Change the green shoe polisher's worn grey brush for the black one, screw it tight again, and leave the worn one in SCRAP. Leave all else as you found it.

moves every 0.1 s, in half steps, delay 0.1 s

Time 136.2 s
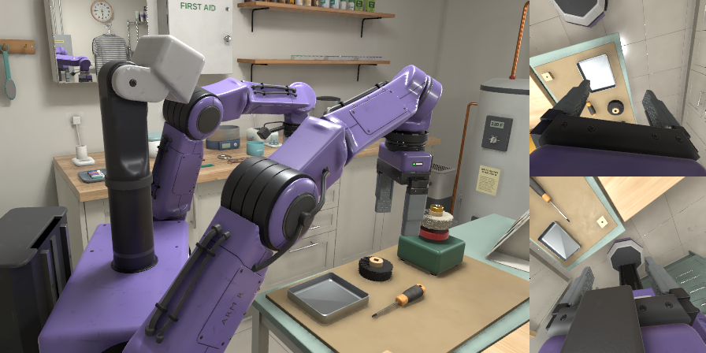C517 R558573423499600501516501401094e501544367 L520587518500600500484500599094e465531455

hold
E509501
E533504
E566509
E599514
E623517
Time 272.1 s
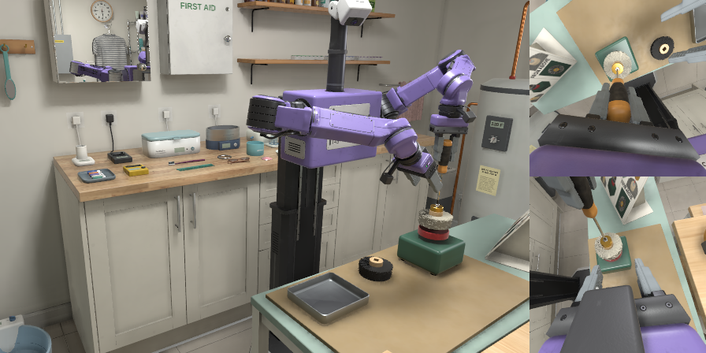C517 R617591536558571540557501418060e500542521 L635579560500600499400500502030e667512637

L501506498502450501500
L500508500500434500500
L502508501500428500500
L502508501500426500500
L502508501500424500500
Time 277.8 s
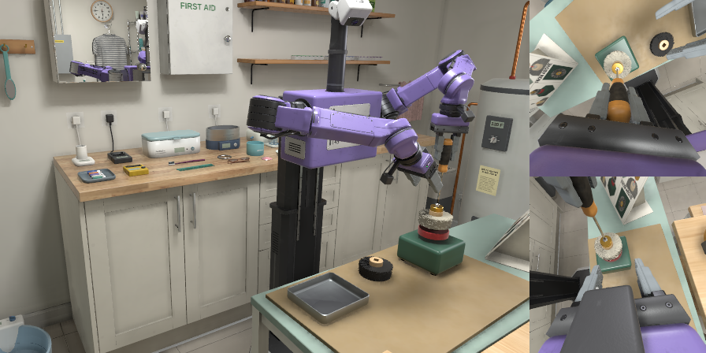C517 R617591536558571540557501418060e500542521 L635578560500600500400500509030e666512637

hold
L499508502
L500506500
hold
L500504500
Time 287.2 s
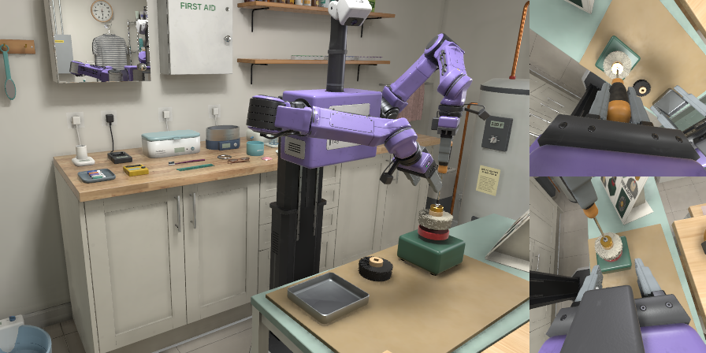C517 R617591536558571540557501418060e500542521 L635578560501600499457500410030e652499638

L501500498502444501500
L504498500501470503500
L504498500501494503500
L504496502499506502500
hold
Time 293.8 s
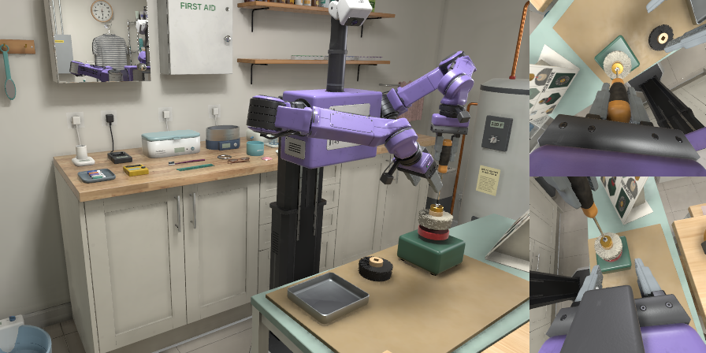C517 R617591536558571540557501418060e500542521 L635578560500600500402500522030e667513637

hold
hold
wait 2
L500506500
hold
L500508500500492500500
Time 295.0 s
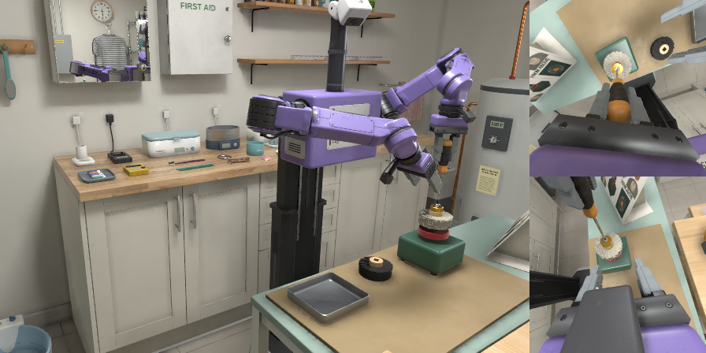C517 R617591536558571540557501418060e500542521 L635578560500600499400500496030e665511637

L504508500501424503500
L504508500501424503500
L501508498502424501500
L500508500500424500500
L500508500500424500500
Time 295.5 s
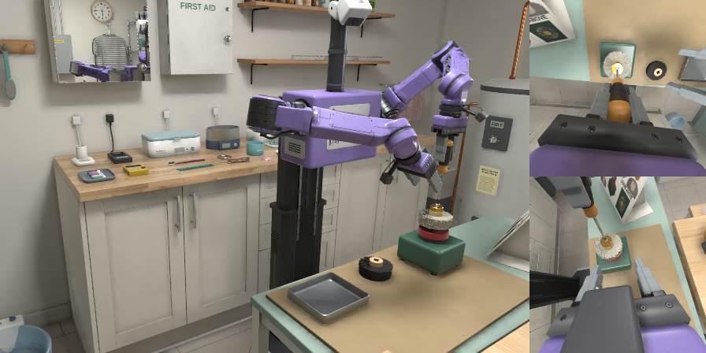C517 R617591536558571540557501418060e500542521 L635578560500600499412499453030e660505638

L500508500500424500500
L500508500500424500500
L501508498502422501500
L501508498502422501500
L503508499502424501500
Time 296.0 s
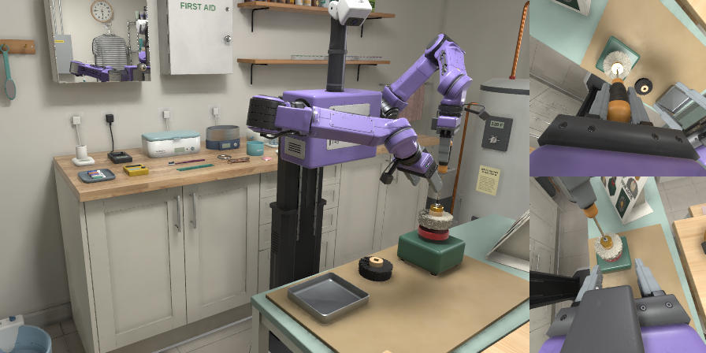C517 R617591536558571540557501418060e500542521 L635578560501600499451500413030e653500638

L502504501500434500500
L502498501
L502496501500482500500
L502496501500500500500
L502496501500508500500
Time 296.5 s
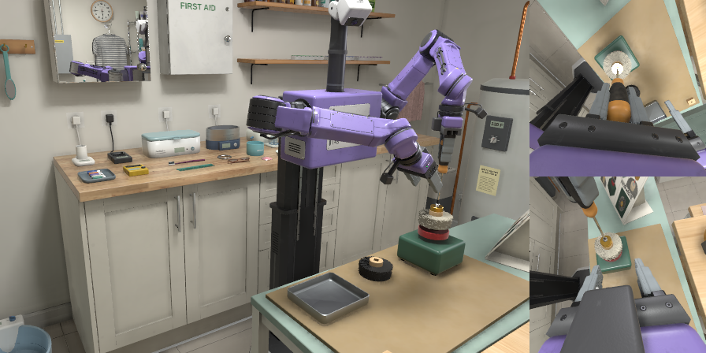C517 R617591536558571540557501418060e500542521 L635578560501600500481500402030e648496638

L500494500
L500494500
L500494500
L500494500
hold
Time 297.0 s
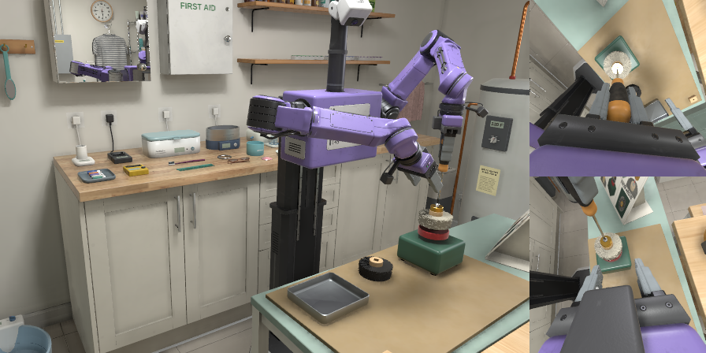C517 R617591536558571540557501418060e500542521 L635577560501600500478500402030e648496639

hold
hold
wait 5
L500500500500512500500
L500500500500540500500
L500500500500568500500
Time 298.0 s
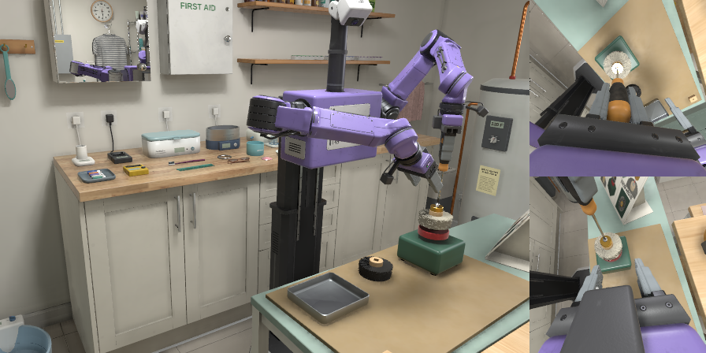C517 R617591536558571540557501418060e500542521 L635577560501600500477500403030e649496639

L499500502500586500500
L499500502500594500500
L499500502500598500500
L498498499500598500500
L500498500499598502500
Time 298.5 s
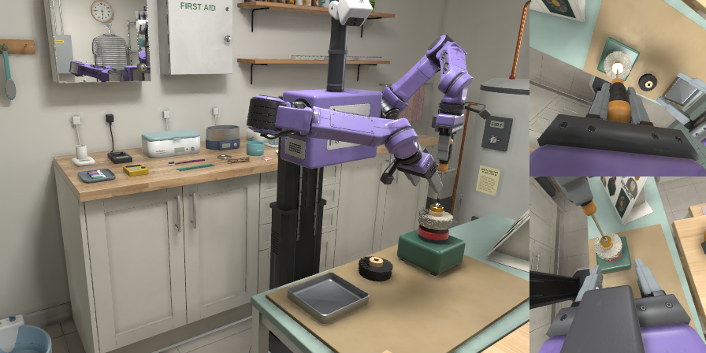C517 R617591536558571540557501418060e500542521 L635577560501600499430500429030e656501639

L503498499499598502500
L500500500500600500500
L500500500500600500500
L500500500500600500500
L500500500500588500500e530538493
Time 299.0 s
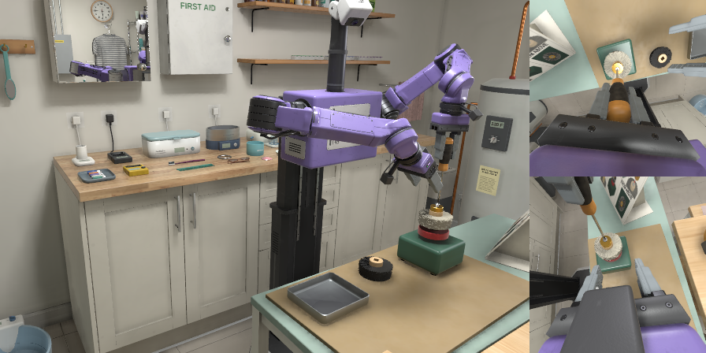C517 R617591536558571540557501418060e500542521 L635577560500600499401500489030e663508638

L500500500500560500500
hold
hold
hold
L499500502
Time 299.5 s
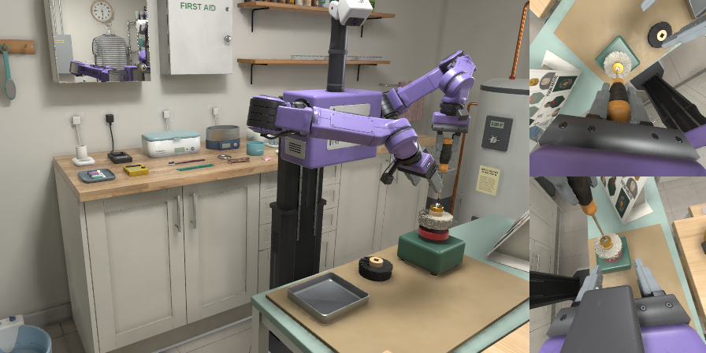C517 R617591536558571540557501418060e500542521 L635577560499600499404500528030e667513637

hold
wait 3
L500502500
L500504500
L500506500
L499506502
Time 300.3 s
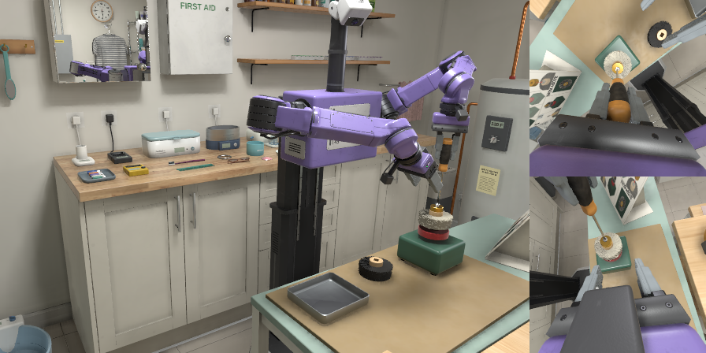C517 R617591536558571540557501418060e500542521 L635577560499600499404500528030e667513637

L499506502
L497506501
L500506500
hold
L500504500
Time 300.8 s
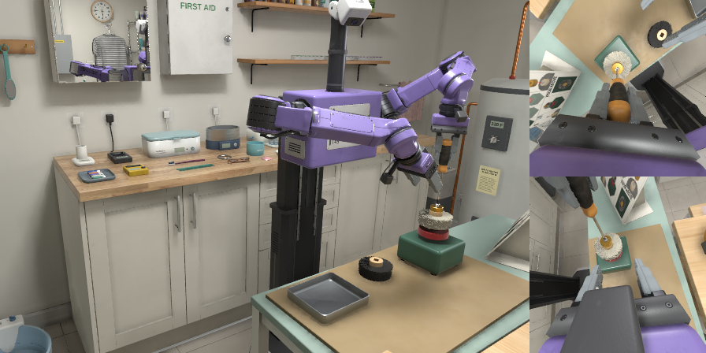C517 R617591536558571540557501418060e500542521 L635578560500600499404500528030e667513637

hold
hold
L500506500
hold
hold
L500508500
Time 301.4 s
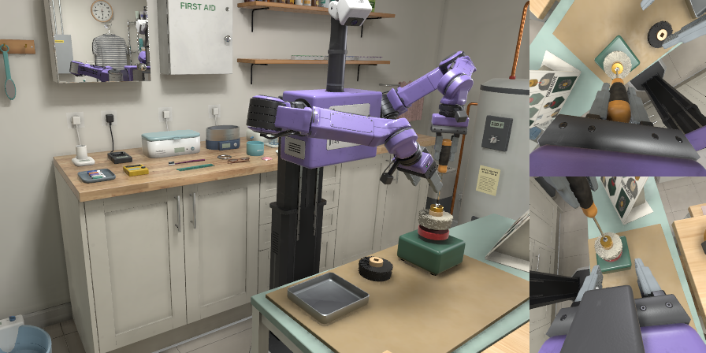C517 R617591536558571540557501418060e500542521 L635578560500600499404500528030e667513637

L501506498502492501500
L501508498502472501500
L500508500500450500500
L500508500500434500500
L500508500500428500500
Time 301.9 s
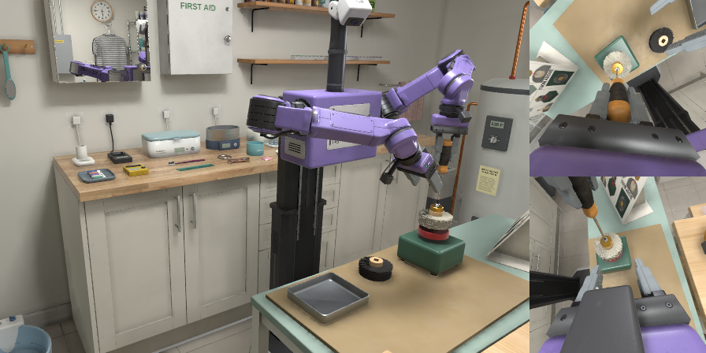C517 R617591536558571540557501418060e500542521 L635578560499600499401500517030e666512637

L501508498502426501500
L501508498502424501500
L501508498502424501500
L499508502500424500500
L499508502500424500500
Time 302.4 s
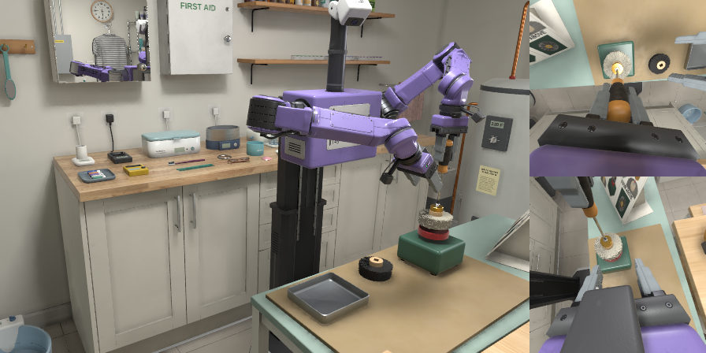C517 R617591536558571540557501418060e500542521 L635578560500600499407500463030e661506638

L499508502500424500500
L503508499502424501500
L501508498502424501500
L501508498502424501500
L499508502500424500500
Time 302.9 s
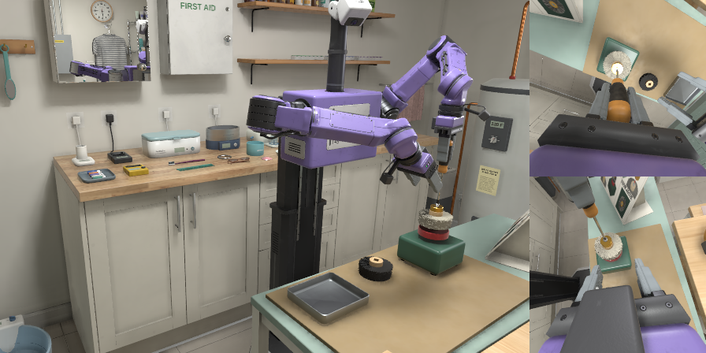C517 R617591536558571540557501418060e500542521 L635578560501600499437500423030e655501638

L499508502500424500500
L499504502500434500500
L502498501
L503498499502482501500
L503498499502500501500
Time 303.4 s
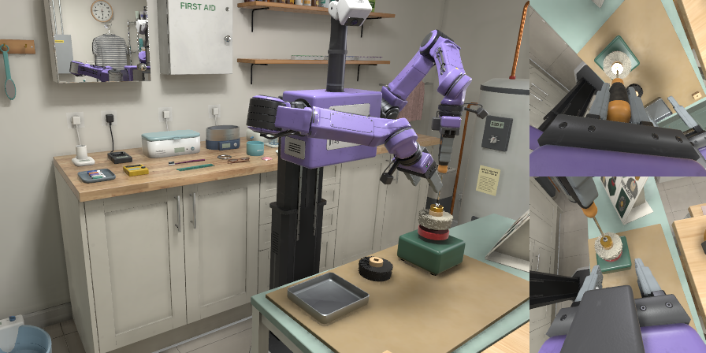C517 R617591536558571540557501418060e500542521 L635578561501600499474499403030e648496639

L502496501500508500500
L499494502
L499494502
L499492502
hold
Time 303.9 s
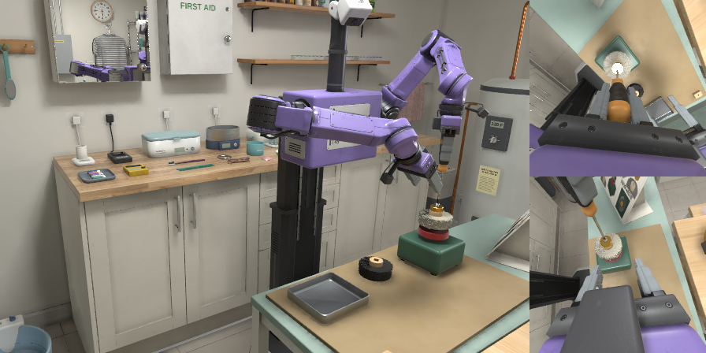C517 R617591536558571540557501418060e500542521 L635578561501600499471500404030e649496639

hold
hold
L500498500
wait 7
L499500502500512500500
L499500502500540500500
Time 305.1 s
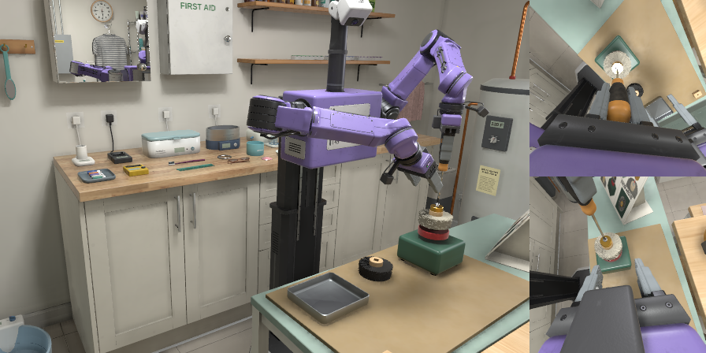C517 R617591536558571540557501418060e500542521 L635577561501600499471499404030e649496639

L499500502500568500500
L500500500500586500500
L500500500500594500500
L501500498500598500500
L499498497500598500500
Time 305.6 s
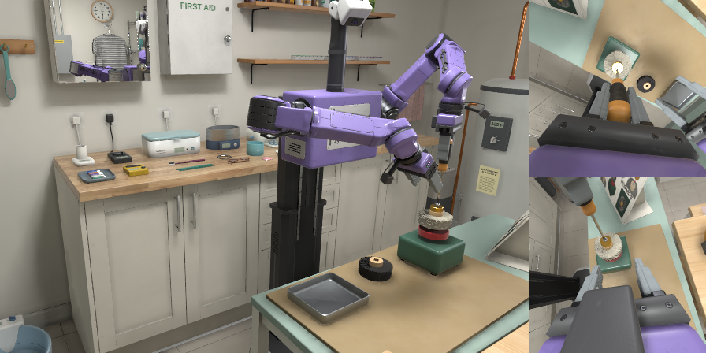C517 R617591536558571540557501418060e500542521 L635577561501600499435500424030e654500639

L498498499500598500500
L498498499500598500500
L499500502500600500500
L503500504499600502500
L503500499501600503500
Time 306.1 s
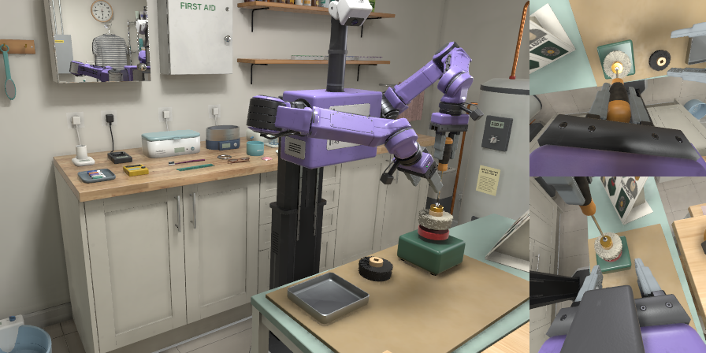C517 R617591536558571540557501418060e500542521 L635577560500600499402500482030e662507638

L500500500500588500500
L500500500500560500500
hold
hold
hold
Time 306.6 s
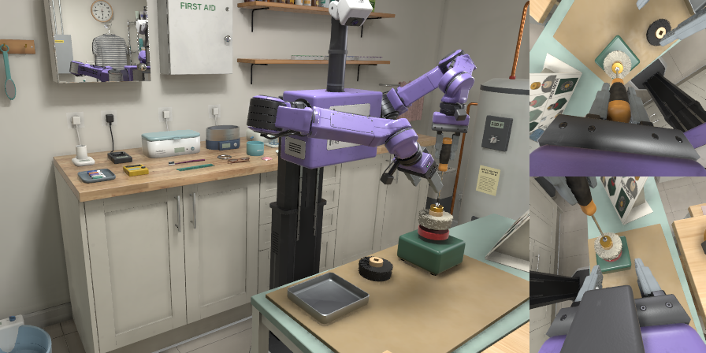C517 R617591536558571540557501418060e500542521 L635577560499600499406499534030e667512637

hold
hold
hold
hold
hold
L500498500
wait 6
L500500500
L500502500
L500504500
L500506500
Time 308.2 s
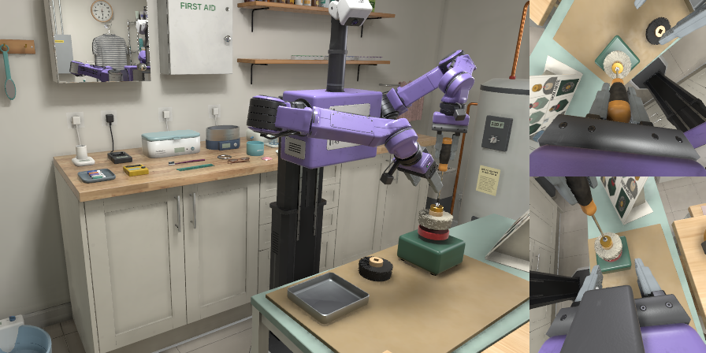C517 R617591536558571540557501418060e500542521 L635577560499600499406499535030e667512637

L500506500
L498506499
L497506501
L500508500
hold
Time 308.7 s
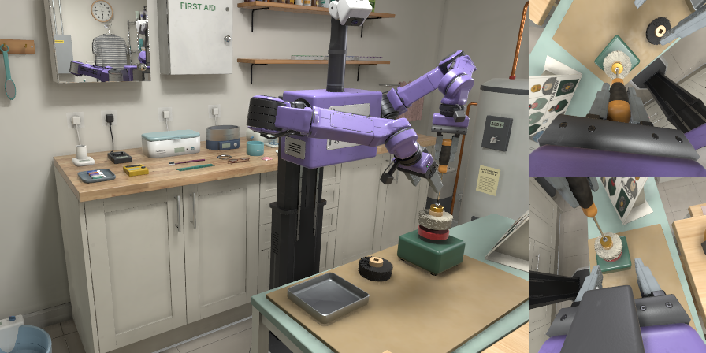C517 R617591536558571540557501418060e500542521 L635578560499600499406499535030e667513637

L500506500
L500504500
hold
L500506500
hold
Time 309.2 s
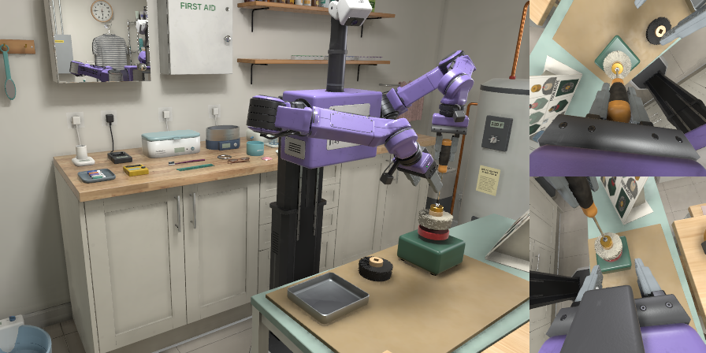C517 R617591536558571540557501418060e500542521 L635578560499600499406500535030e667513637

hold
L500506500
L501508498502492501500
L501508498502472501500
L500508500500450500500
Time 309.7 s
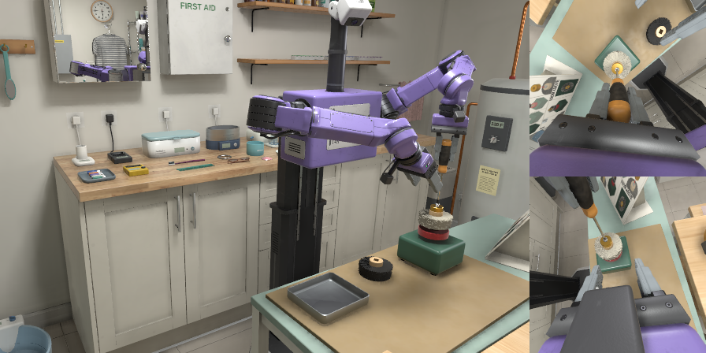C517 R617591536558571540557501418060e500542521 L635578560499600499406500533030e667513637

L500508500500436500500
L500508500500428500500
L500508500500426500500
L500508500500424500500
L500508500500424500500
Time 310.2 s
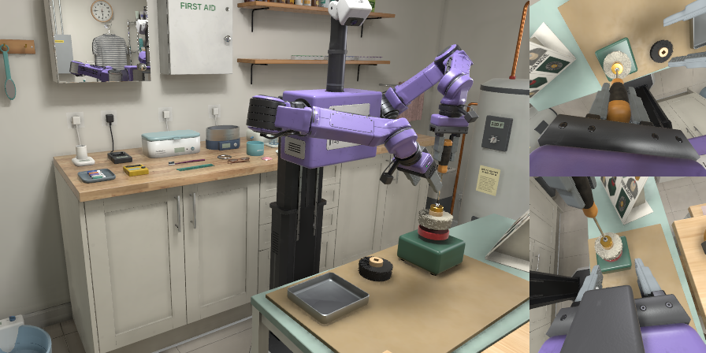C517 R617591536558571540557501418060e500542521 L635578560500600499400500490030e663508638

L501508498502424501500
L501508498502424501500
L501508498502424501500
L500508500500424500500
L500508500500422500500
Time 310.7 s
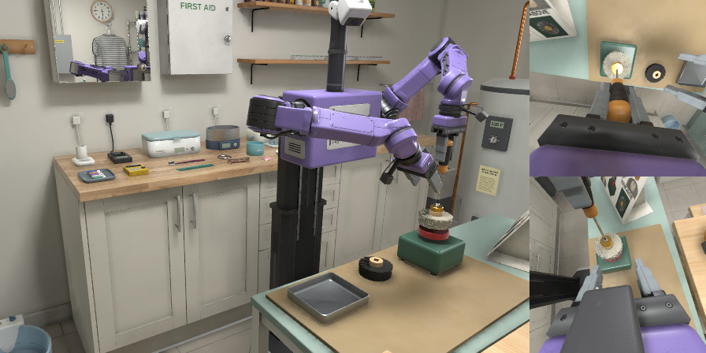C517 R617591536558571540557501418060e500542521 L635578560501600499418500443030e657502638

L500508500500424500500
L500508500500424500500
L500508500500424500500
L500504500500434500500
L500500500
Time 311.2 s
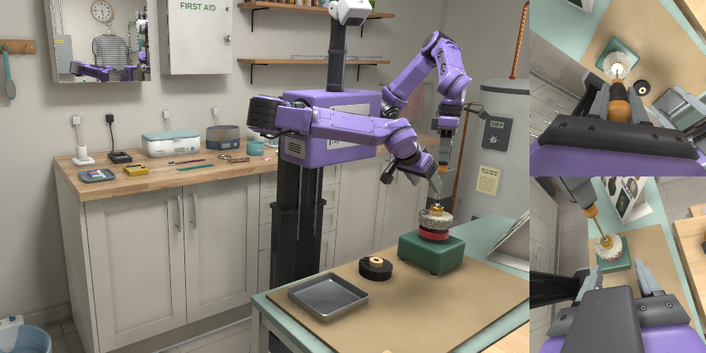C517 R617591536558571540557501418060e500542521 L635578560502600499456500410030e650497638

L504498500501482503500
L504498500501500503500
L504496502499506502500
L501494503
hold
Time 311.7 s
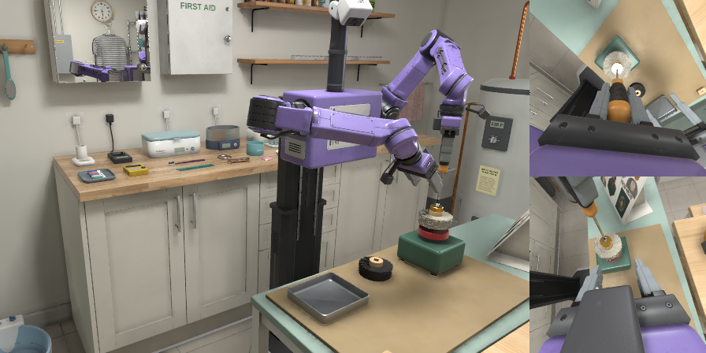C517 R617591536558571540557501418060e500542521 L635578560501600499466500406030e648496638

L498492499500502500500
hold
hold
L500498500
hold
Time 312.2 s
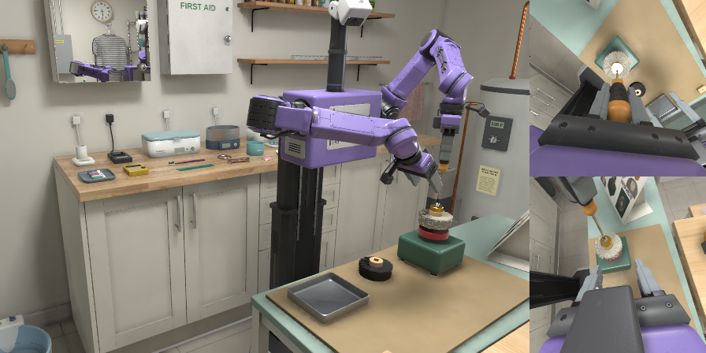C517 R617591536558571540557501418060e500542521 L635577560501600499465500406030e648496639

hold
hold
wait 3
L500498500500512500500
L500498500500540500500
L500500500500568500500
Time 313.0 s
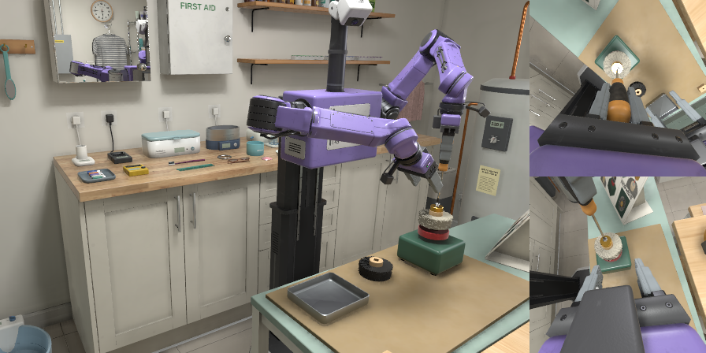C517 R617591536558571540557501418060e500542521 L635577560501600499462499408030e648496639

L500500500500586500500
L500500500500594500500
L500500500500598500500
L497500501500598500500
L502500501499598502500
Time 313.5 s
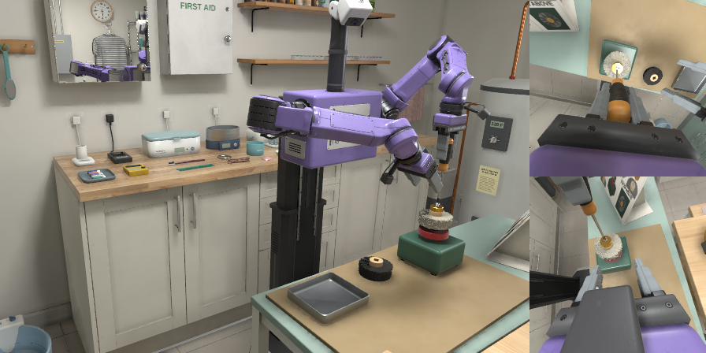C517 R617591536558571540557501418060e500542521 L635577560500600499417500445030e655501639

L502500501499598502500
L502500501499600502500
L500498500500600500500
L500498500500600500500
L499498502500588500500
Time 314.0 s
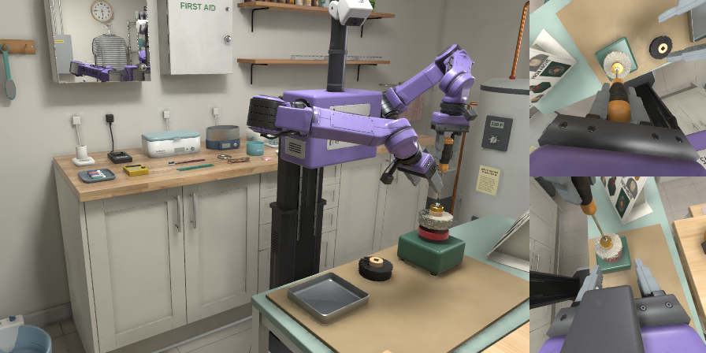C517 R617591536558571540557501418060e500542521 L635577560499600499400499503030e663508638

L500500500500560500500
hold
hold
hold
hold
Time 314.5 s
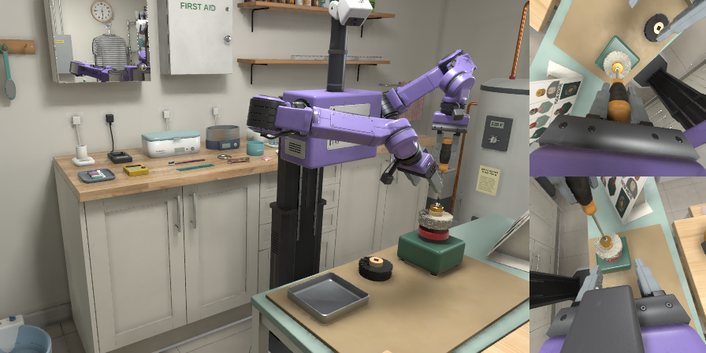C517 R617591536558571540557501418060e500542521 L635577560499600500409499541030e666512637

hold
hold
hold
L499498502
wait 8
L500502500
L500506500
hold
L499508502
L499506502
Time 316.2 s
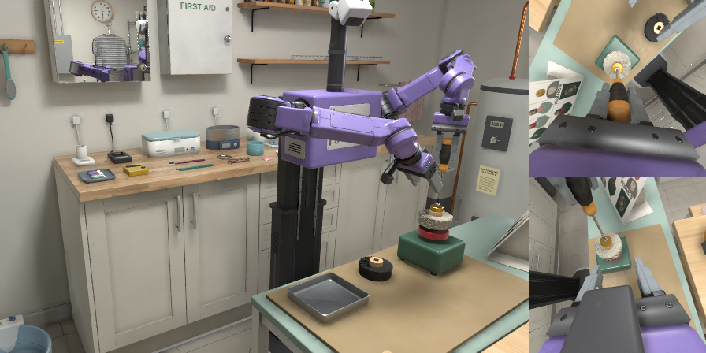C517 R617591536558571540557501418060e500542521 L635577560499600500409499541030e666512637

L499506502
L500506500
L500506500
L500508500
L500506500
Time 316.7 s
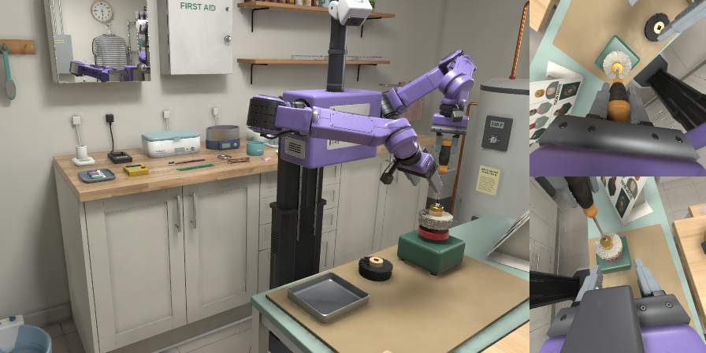C517 R617591536558571540557501418060e500542521 L635578560499600499409499541030e667512637

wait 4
L500508500
L500508500500492500500
L500508500500472500500
L500508500500450500500
L500508500500436500500
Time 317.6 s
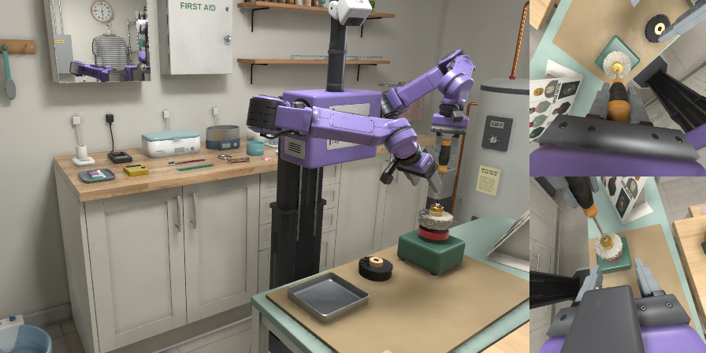C517 R617591536558571540557501418060e500542521 L635578560499600499407499537030e666512637

L501508498502428501500
L501508498502426501500
L501508498502424501500
L500508500500424500500
L500508500500424500500
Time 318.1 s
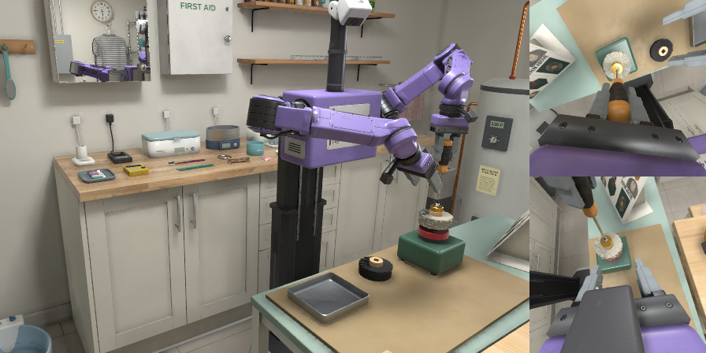C517 R617591536558571540557501418060e500542521 L635578560499600499400499492030e662507638

L500508500500424500500
L500508500500424500500
L501508498502424501500
L501508498502424501500
L501508498502424501500
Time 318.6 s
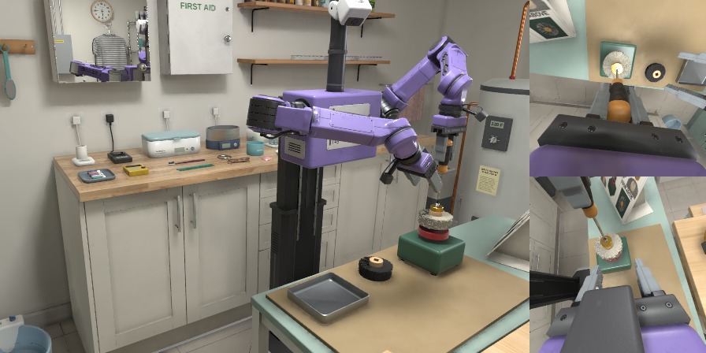C517 R617591536558571540557501418060e500542521 L635578560500600498417499444030e655501638

L500508500500424500500
L500508500500424500500
L500504500500434500500
L500498500
L500498500500482500500
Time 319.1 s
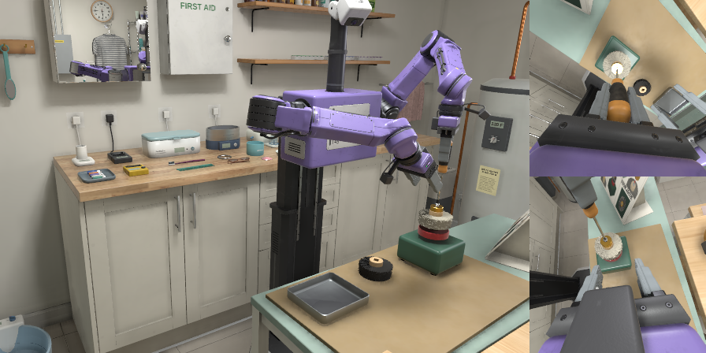C517 R617591536558571540557501418060e500542521 L635578560501600499454499411030e648496638

L500496500500500500500
L500496500500508500500
L499494502
hold
L500494500
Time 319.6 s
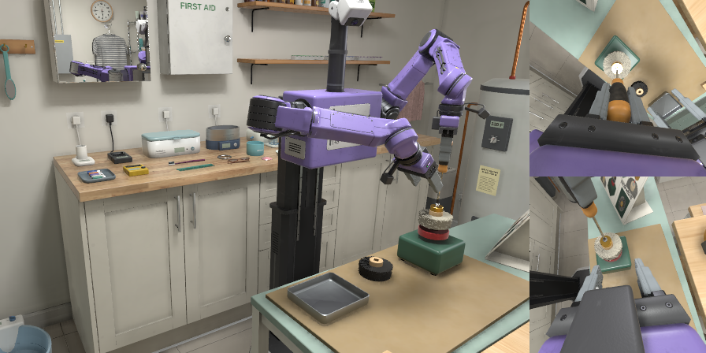C517 R617591536558571540557501418060e500542521 L635578560501600499459500409030e647496639

L500494500
hold
hold
hold
hold
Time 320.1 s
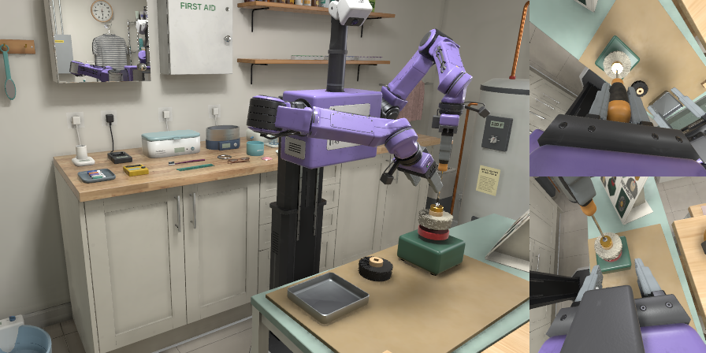C517 R617591536558571540557501418060e500542521 L635577560501600499458500409030e647495639

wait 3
L500500500500502500500
L500500500500524500500
L499500502500554500500
L502500501499580502500
L503500504499592502500
L502500501499596502500
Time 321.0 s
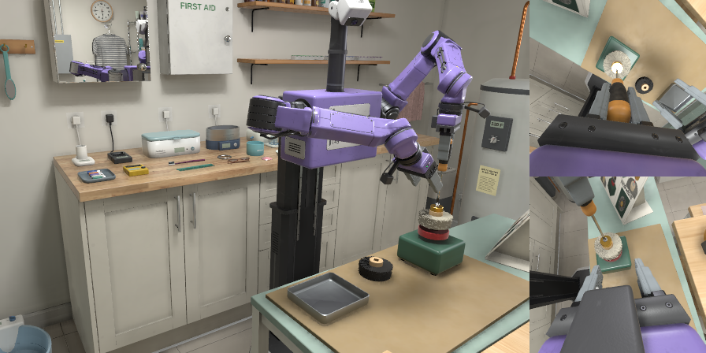C517 R617591536558571540557501418060e500542521 L635577560501600499439500421030e651497639

L500500500500598500500
L498498499500600500500
L498498499500600500500
L500498500500600500500
L500500500500598500500
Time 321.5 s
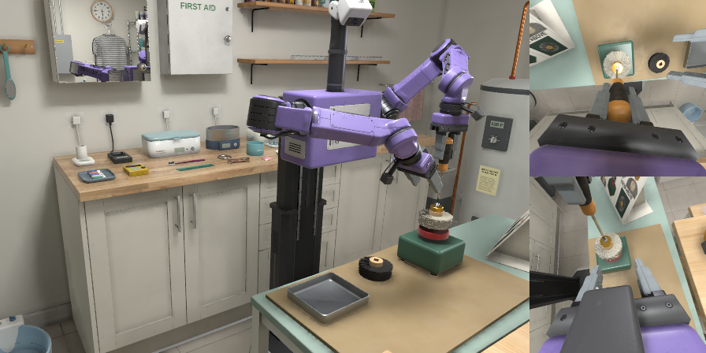C517 R617591536558571540557501418060e500542521 L635577560500600499405499470030e659504639

L500500500500598500500
L500500500500596500500
L498500499500576500500
hold
hold
